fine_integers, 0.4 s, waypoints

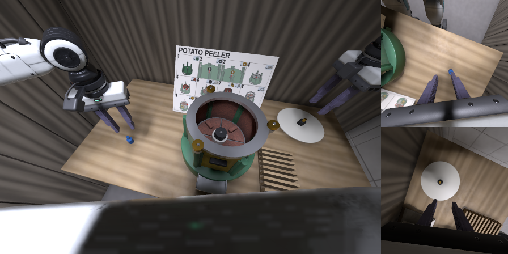R 449 -503 175, 0 1 -100, -100 4 1, 48. L 409 221 146, -1 0 -100, -20 98 0, 42. Base. Head -3 56. Camera 141 -4 524, 56 -3 -83, -5 -100 0
44929,-50259,17456,-21792,22615,128,4769,40950,22090,14568,3214,-31188,-16,4164,0,0,0,-517,9771

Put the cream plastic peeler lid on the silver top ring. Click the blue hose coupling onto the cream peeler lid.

47800,-56436,7779,-22479,21915,-34,4769,42593,25482,5178,372,-31351,1,4164,-2,0,0,-501,9764
